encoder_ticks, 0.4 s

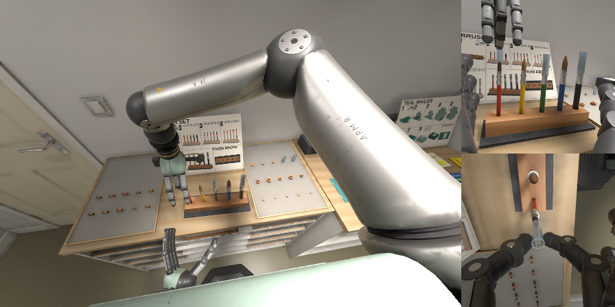R joints 112 -10 -109 86 -68 26 6, 446 122 221, -6 -1 -100, -100 0 6, 8, tips 0 -14 145, 23 77 145, 0 12 146, -23 78 145. L joints -61 -8 2 119 -40 45 67, 268 95 164, 90 -32 31, -33 -94 0, 126, tips 0 76 145, 23 -74 147, 0 -74 147, -23 -74 147. Torso joints 837. Base. Head -8 48. Camera 130 -10 702, 66 -9 -74, -14 -99 0
3323,1937,804,3026,1272,2349,2119,8,0,-14,145,23,77,145,0,12,146,-23,78,145,1350,1953,2072,3401,1597,2556,2811,126,0,76,145,23,-74,147,0,-74,147,-23,-74,147,837,0,0,2048,1957,2595

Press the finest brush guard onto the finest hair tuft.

3311,1936,798,3027,1278,2337,2121,0,0,-8,142,23,78,145,0,0,141,-23,78,145,1350,1953,2072,3401,1597,2556,2811,126,0,76,145,23,-74,147,0,-73,147,-23,-73,147,837,0,0,2048,1957,2595
